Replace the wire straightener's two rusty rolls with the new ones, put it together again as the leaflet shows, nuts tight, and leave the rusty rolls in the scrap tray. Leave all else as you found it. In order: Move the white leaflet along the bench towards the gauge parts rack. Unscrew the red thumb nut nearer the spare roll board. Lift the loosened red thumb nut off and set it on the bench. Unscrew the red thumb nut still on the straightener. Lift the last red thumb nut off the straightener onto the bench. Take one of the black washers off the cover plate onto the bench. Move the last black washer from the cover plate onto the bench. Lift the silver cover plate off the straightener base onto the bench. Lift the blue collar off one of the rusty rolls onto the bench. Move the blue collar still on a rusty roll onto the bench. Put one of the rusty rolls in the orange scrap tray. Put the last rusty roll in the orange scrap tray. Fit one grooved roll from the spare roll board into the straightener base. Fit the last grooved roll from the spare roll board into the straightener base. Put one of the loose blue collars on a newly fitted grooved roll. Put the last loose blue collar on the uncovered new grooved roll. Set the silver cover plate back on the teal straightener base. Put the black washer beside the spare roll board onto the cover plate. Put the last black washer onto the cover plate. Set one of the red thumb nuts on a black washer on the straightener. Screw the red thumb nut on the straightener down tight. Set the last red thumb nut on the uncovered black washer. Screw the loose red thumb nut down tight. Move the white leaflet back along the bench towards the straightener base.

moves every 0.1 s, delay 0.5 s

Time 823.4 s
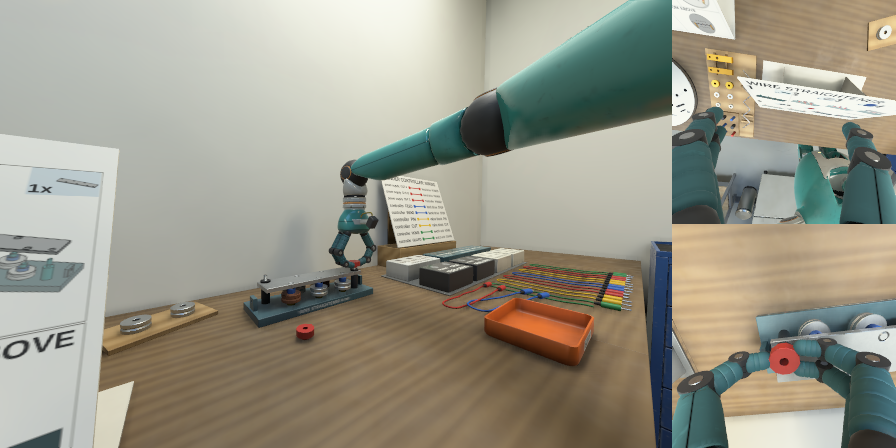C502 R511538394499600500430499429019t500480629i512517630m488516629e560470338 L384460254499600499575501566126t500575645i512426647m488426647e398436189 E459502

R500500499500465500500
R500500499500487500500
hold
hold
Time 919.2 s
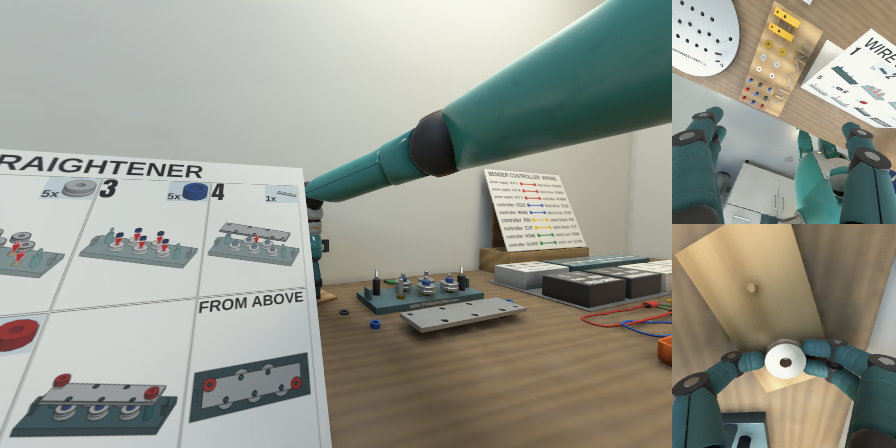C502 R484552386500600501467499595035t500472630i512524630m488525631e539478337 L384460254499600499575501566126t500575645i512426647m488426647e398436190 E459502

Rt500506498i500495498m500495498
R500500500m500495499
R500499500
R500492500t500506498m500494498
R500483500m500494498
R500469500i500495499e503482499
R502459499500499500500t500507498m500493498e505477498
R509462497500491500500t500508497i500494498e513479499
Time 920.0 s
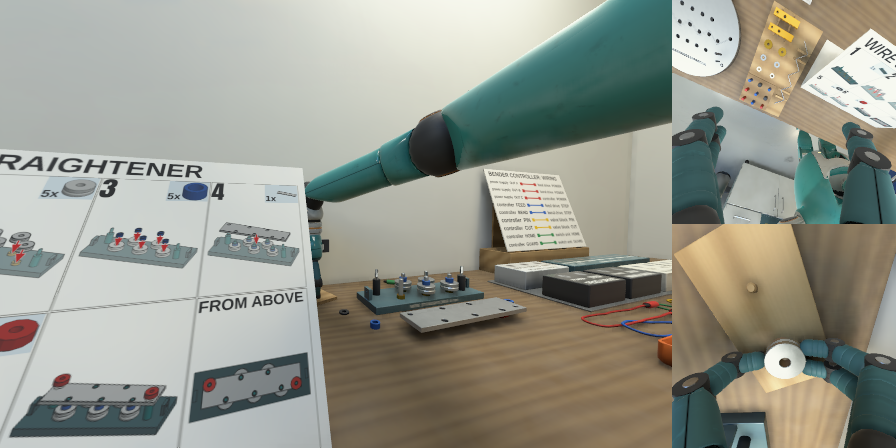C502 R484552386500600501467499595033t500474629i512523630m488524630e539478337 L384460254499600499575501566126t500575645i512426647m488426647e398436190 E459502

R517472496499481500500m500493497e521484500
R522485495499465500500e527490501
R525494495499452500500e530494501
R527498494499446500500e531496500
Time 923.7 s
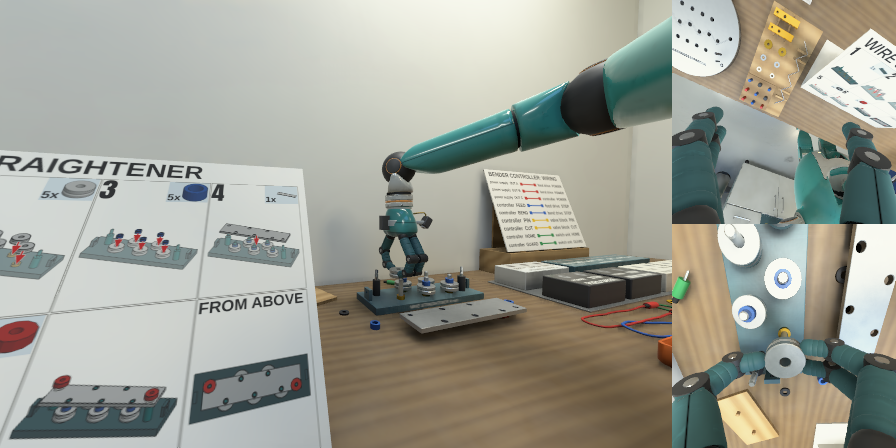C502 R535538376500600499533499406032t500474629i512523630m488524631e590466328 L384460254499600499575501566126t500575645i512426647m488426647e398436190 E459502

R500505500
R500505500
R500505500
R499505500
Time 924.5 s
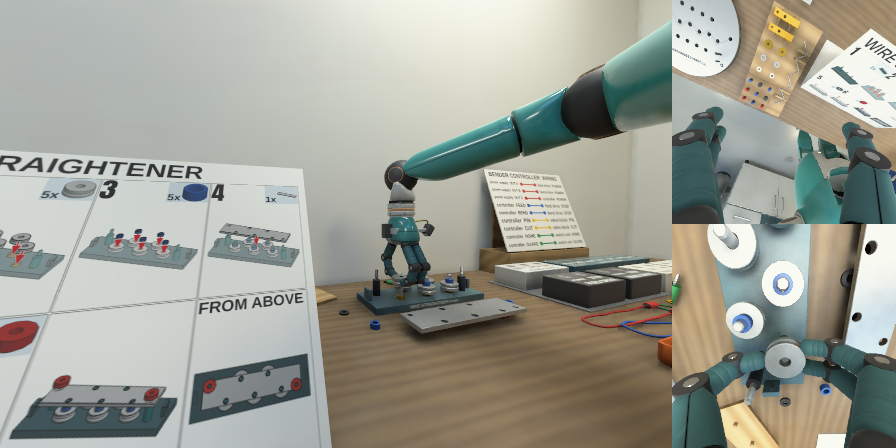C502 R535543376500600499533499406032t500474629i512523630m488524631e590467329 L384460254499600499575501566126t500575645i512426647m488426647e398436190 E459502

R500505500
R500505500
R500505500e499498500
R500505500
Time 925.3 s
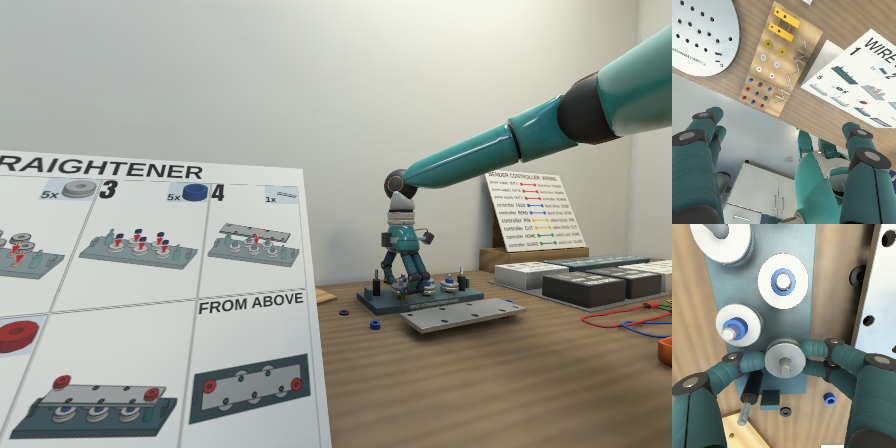C502 R535548376500600499533499406032t500474629i512523630m488524631e589468329 L384460255499600499575501566126t500575645i512426647m488426647e398436190 E459502

hold
hold
Rt500503499i500497499m500496499
Rt500500499i500500501m500499500
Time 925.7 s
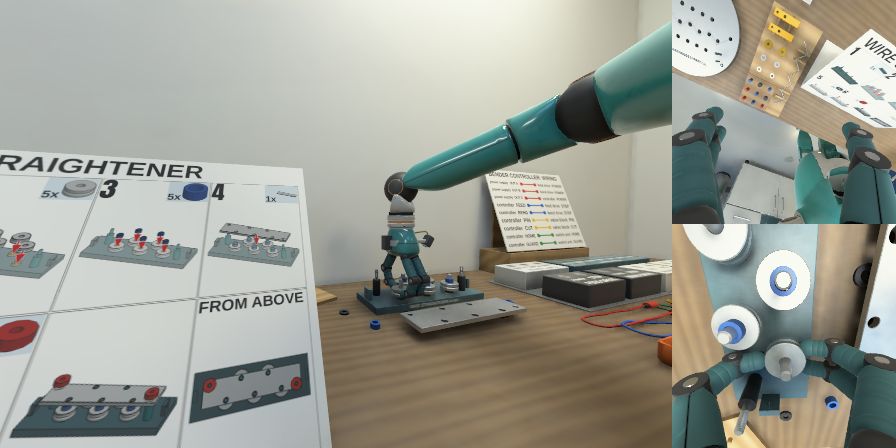C502 R535548376500600499533499406032t500474629i512523630m488524630e589468330 L384460254499600499575501566126t500575645i512426647m488426647e398436190 E459502

Rt500499500i500502500m500502500
Rt500498500i500503500m500503500
Rt500496500i500504500m500504500
Rt500494501i500506500m500506500
Rt500496500
Rt500499500m500503500
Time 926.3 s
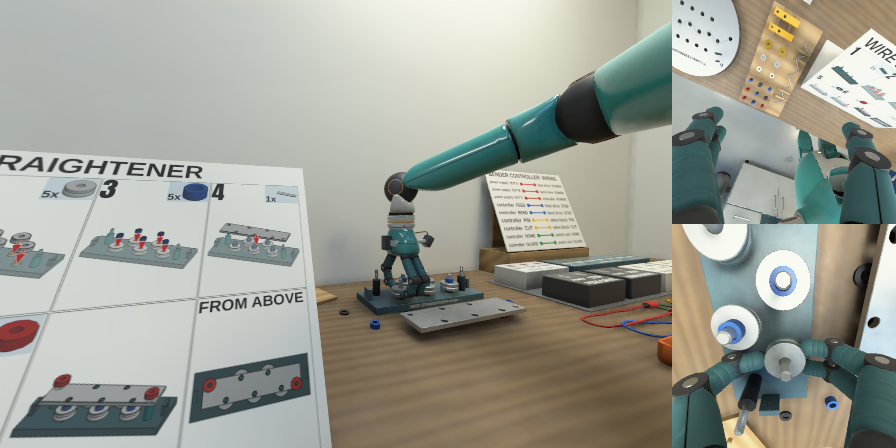C502 R535548376500600499533499406034t500473629i512524631m488524631e589468330 L384460254499600499575501566126t500575645i512426647m488426647e398436190 E459502

R500499500
R500498500
R500492500
R500482500
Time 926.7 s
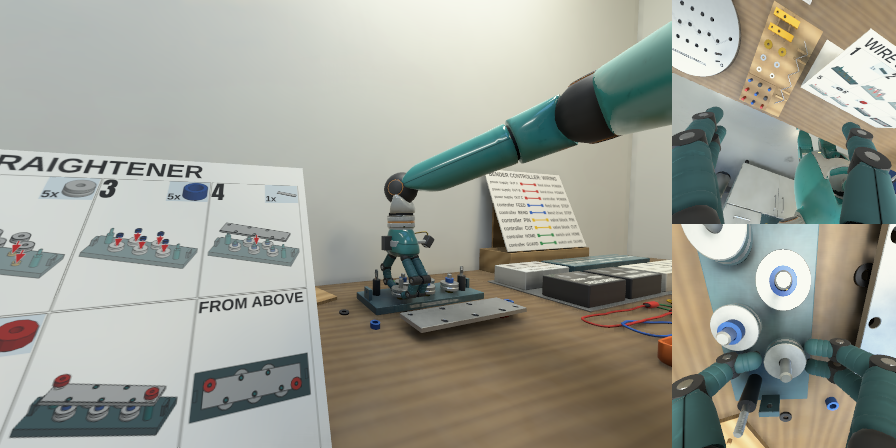C502 R535549376500600499533499406045t500468630i512530631m488530631e589468330 L384460254499600499575501566126t500575645i512426647m488426647e398436190 E459502

R503472500
R510467500
R522472500500504500500
R538485500500509500500
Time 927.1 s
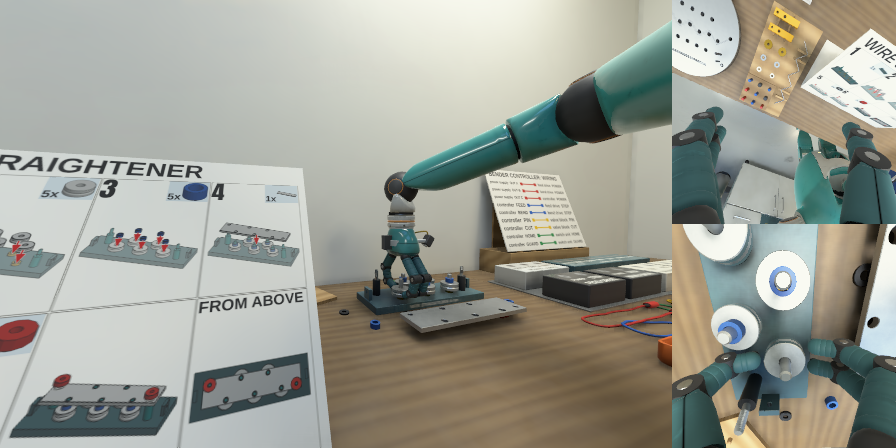C502 R535547376500600499533499406046t500468629i512531631m488531631e589468329 L384460254499600499575501566126t500575645i512426647m488426647e398436190 E459502

R548495500500512500500
R552499501500513500500
R553499501500514500500
R553500501500514500500
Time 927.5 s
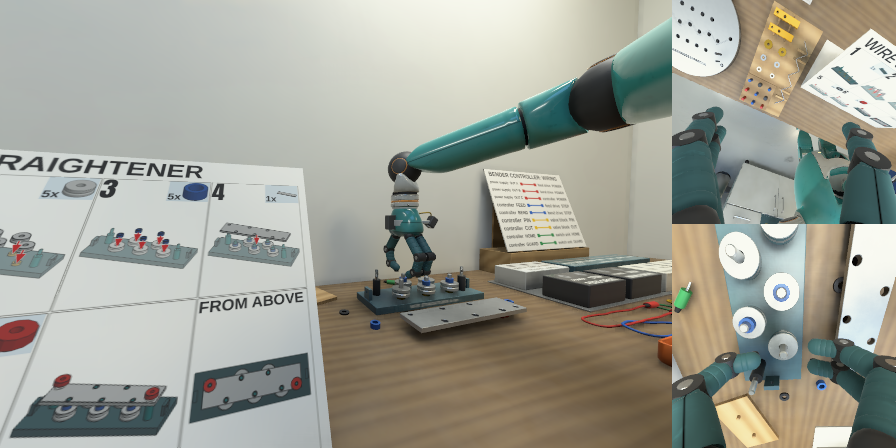C502 R540535376500600500531500405046t500468629i512531631m488531631e594464326 L384460254499600499575501566126t500575645i512426647m488426647e398436190 E459502

R553500501500513500500
R553500500499513500500
R551505500500513500500
R548514500500512499500
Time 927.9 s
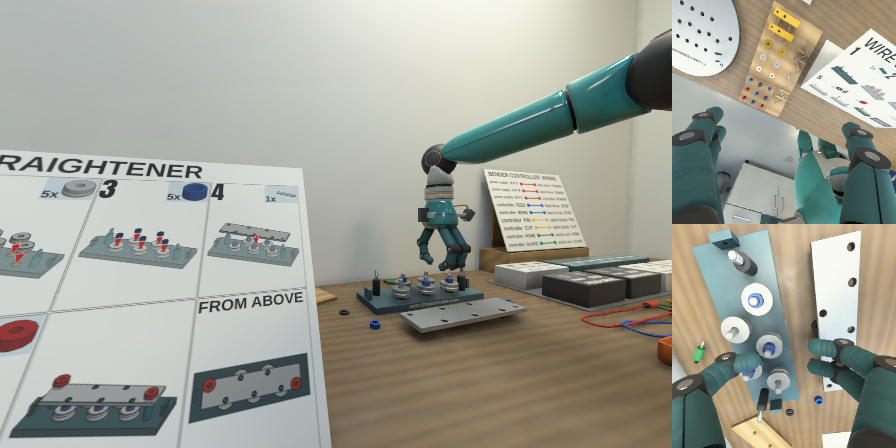C502 R562533377500600500512500401046t500468629i512531631m488531631e605460317 L384460254499600499575501566126t500575645i512426647m488426647e398436190 E459502

R538523501500509499500
R524531501
R511530500
R504521500
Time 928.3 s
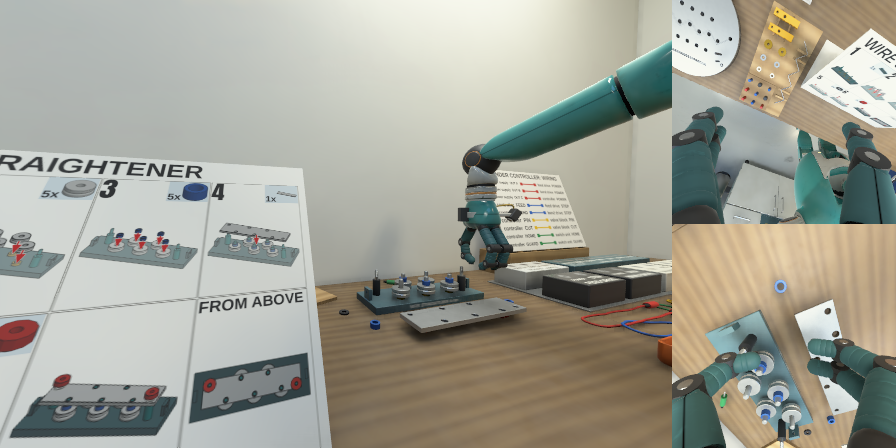C502 R587535377499600500490500400046t500468629i512531631m488531631e611457310 L384460254499600499575501566126t500575645i512426647m488426647e398436190 E459502

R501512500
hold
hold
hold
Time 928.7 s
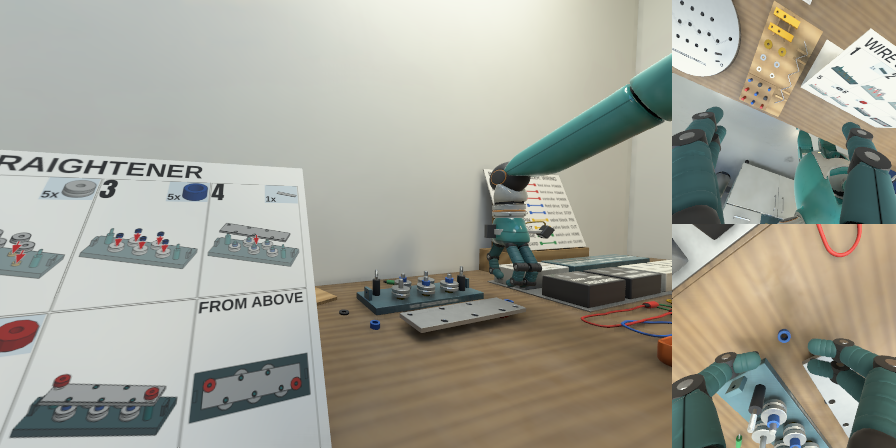C502 R596546377500600499484499401046t500468629i512531631m488531631e611458310 L384460254499600499575501566126t500575645i512426647m488426647e398436190 E459502

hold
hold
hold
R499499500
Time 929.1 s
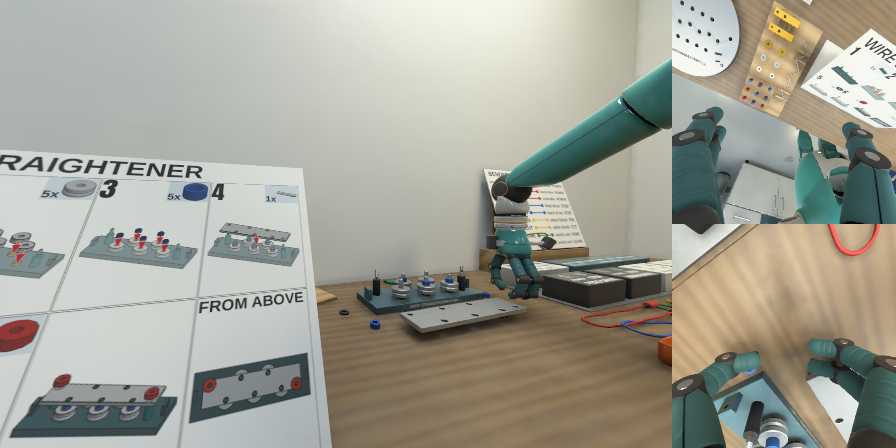C502 R596549377500600499484499401046t500468629i512531631m488531631e611459311 L384460254499600499575501566126t500575645i512426647m488426647e398436190 E459502

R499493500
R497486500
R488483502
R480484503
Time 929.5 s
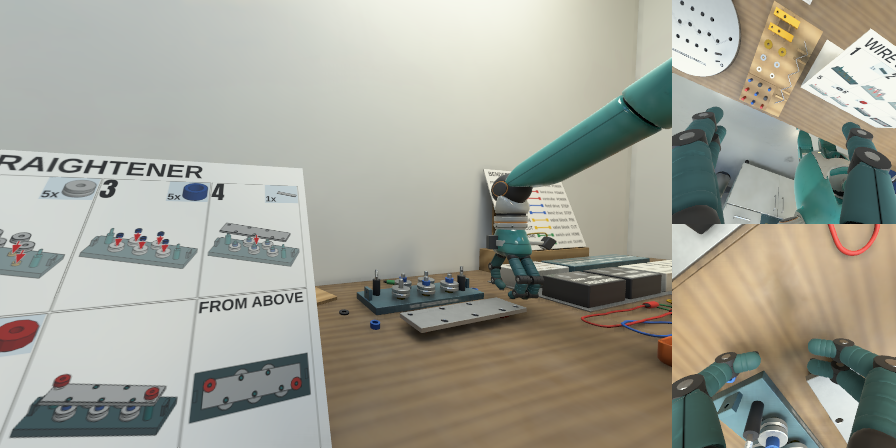C502 R596549377500600500484500401046t500468629i512531631m488531631e611459311 L384460254499600499575501566126t500575645i512426647m488426647e398436190 E459502

R480490504
R485497503
R492500501
hold
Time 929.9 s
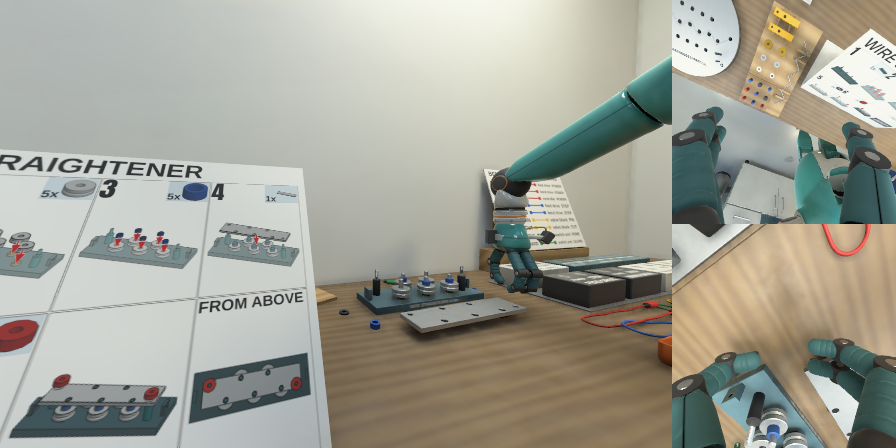C502 R594544378500600500484500401046t500468629i512531631m488531631e611458310 L384460254499600499575501566126t500575645i512426647m488426647e398436190 E459502

hold
hold
hold
R501493502
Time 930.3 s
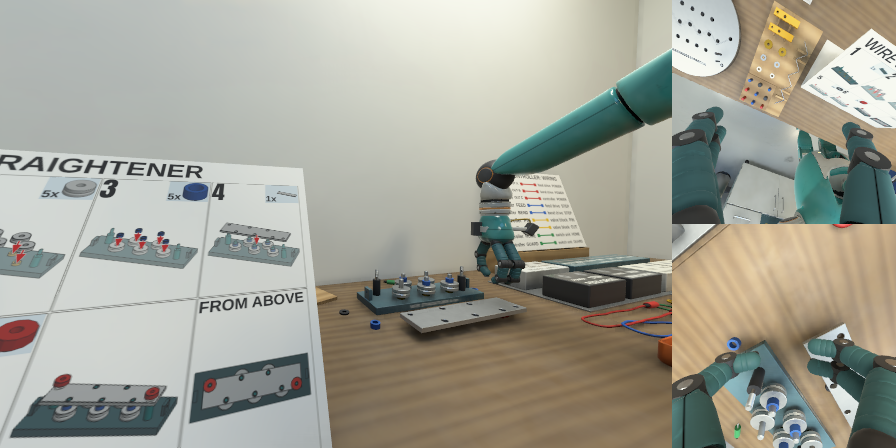C502 R588541379500600500484500401046t500468629i512531631m488531631e610459312 L384460254499600499575501566126t500575645i512426647m488426647e398436190 E459502

R501486503500502500500
R500485506500512500500
R500489508500525500500
R500494510500539500500
R501497509500549500500
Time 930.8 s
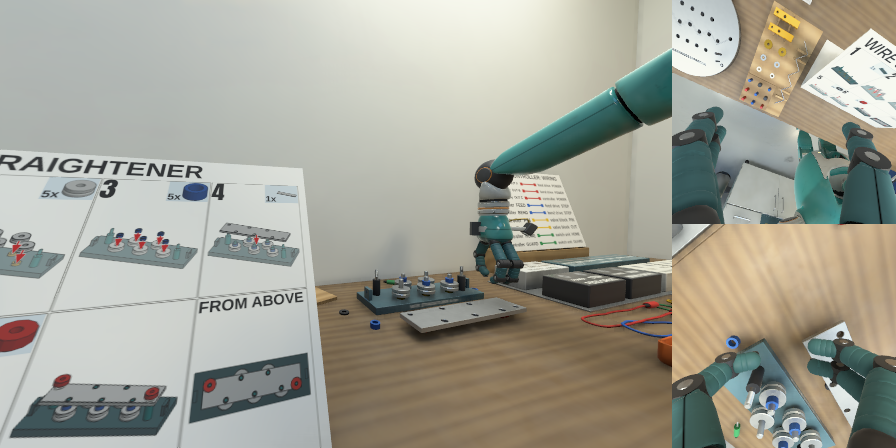C502 R588540379500600499484499401046t500468629i512531631m488531631e610459312 L384460254499600499575501566126t500575645i512426647m488426647e398436190 E459502

R501499510501554500500
R501499510501555499500
R501500510500555499500
R501500510501555500500
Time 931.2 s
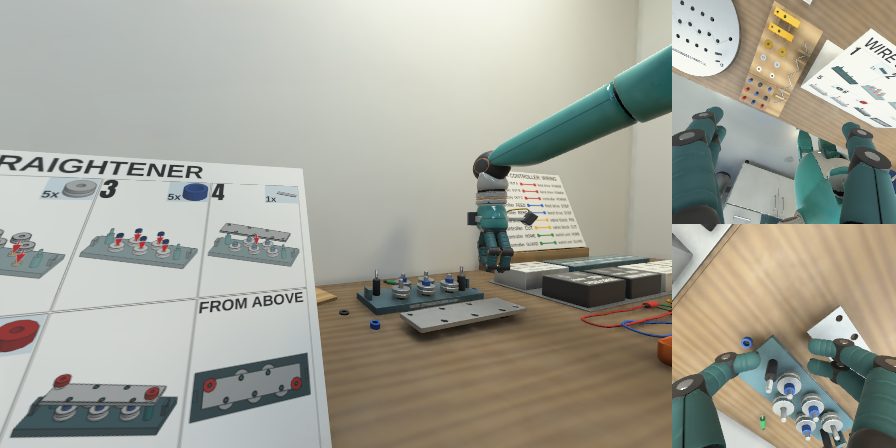C502 R588535382500600499451499413046t500468629i512531631m488531631e609459313 L384460254499600499575501566126t500575645i512426647m488426647e398436190 E459502

R500501510501555500500
R500501509501555500500
R501501510500555500500e492503507
R501501510500555500500e491502508
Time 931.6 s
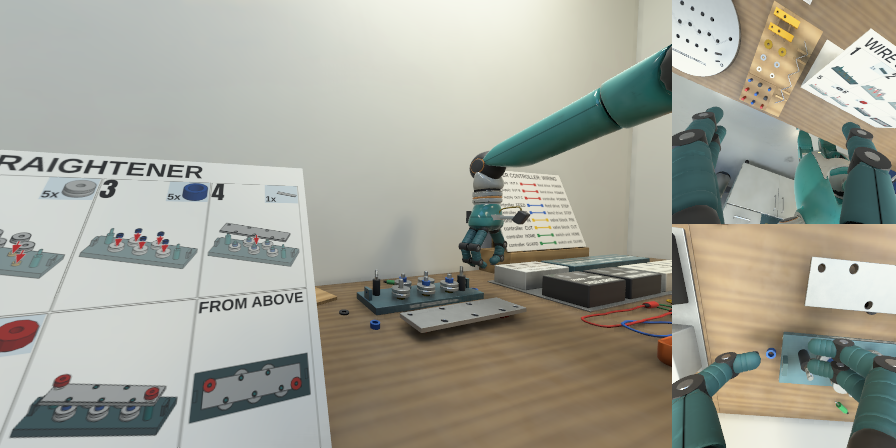C502 R588535387500600500401500485046t500468629i512531631m488531631e607461316 L384460254499600499575501566126t500575645i512426647m488426647e398436190 E459502

R500502510501555499500e492502506
R501505508501554499500e493504508
R501506509501547500500e492504507
R501509509501538500500
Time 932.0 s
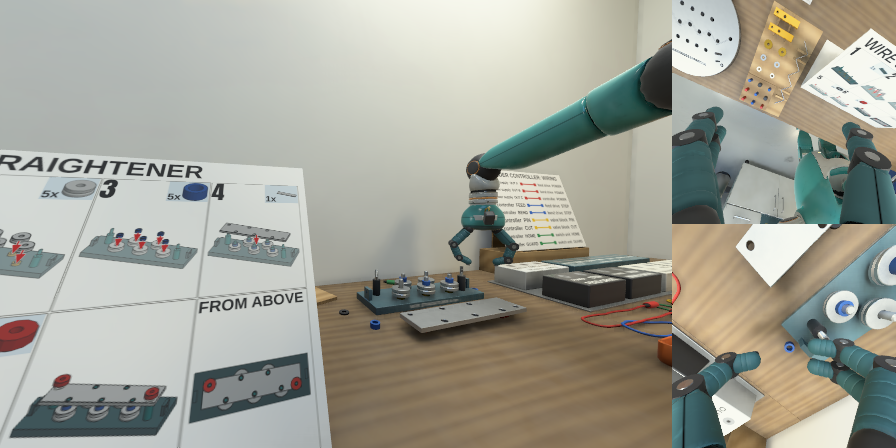C502 R588535391499600500422499562046t500468629i512531631m488531631e604463319 L384460254499600499575501566126t500575645i512426647m488426647e398436190 E459502

R500520508500522500500
R500528507
R500526504500501500500
R501517501
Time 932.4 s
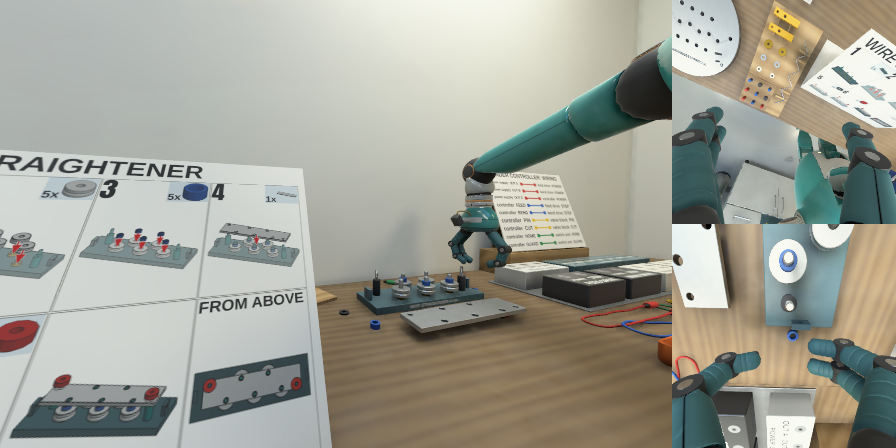C502 R589537395500600501477499597046t500468629i512531631m488531631e601464322 L384460254499600499575501566126t500575645i512426647m488426647e398436190 E459502

R501508500
hold
hold
hold
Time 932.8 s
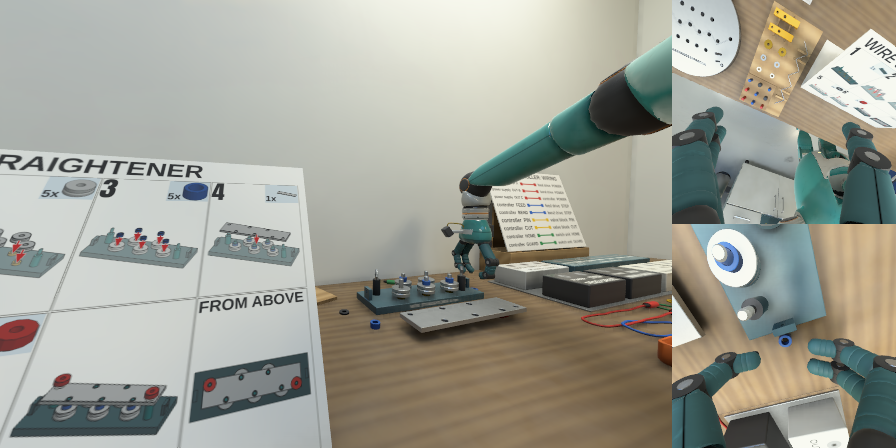C502 R589547397500600500497500600046t500468629i512531631m488531631e597468325 L384460255499600499575501566126t500575645i512426647m488426647e398436190 E459502

R500500500
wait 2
R500502500500501500500t500507500i500492500m500491500
R500504500500502500500i500488500m500488500
R501507500500503500500
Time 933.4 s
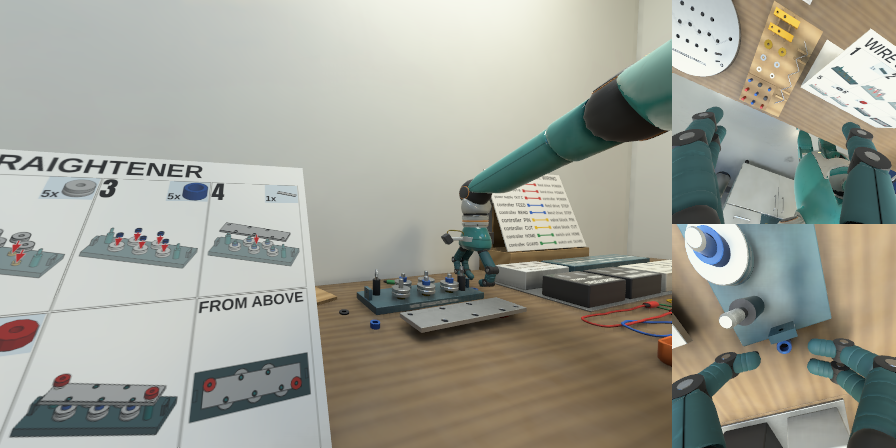C502 R589549397500600500497500600046t500468629i512531631m488531631e597469326 L384460254499600499575501566126t500575645i512426647m488426647e398436190 E459502

R501509500500504500500t500503500i500495500
R501510500i500498500
R500509500t500502500
R500507500t500503500
R499507500t500501500i500499500m500499500
R498507500t500503499i500497499m500497499
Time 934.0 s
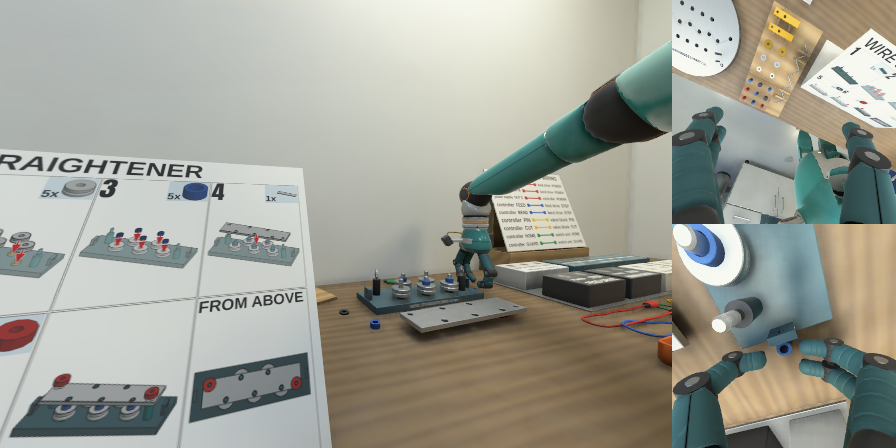C502 R589551397500600500501500600028t500475629i512520631m488520631e596470326 L384460254499600499575501566126t500575645i512426647m488426647e398436190 E459502

R497506500t500505498i500495498m500495498
Rt500501501i500501500m500501500
Rt500500502i500502501
hold
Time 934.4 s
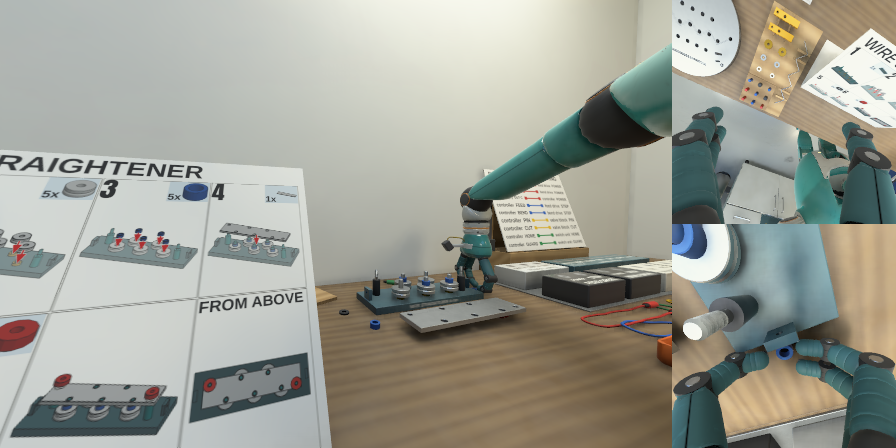C502 R590554397500600500502500600024t500478629i512519631m488519631e596471327 L384460254499600499575501566126t500575645i512426647m488426647e398436190 E459502

Rt500499502
Rt500504501i500496500m500496500
Rt500505500i500495500
Rt500505500i500495500m500495500
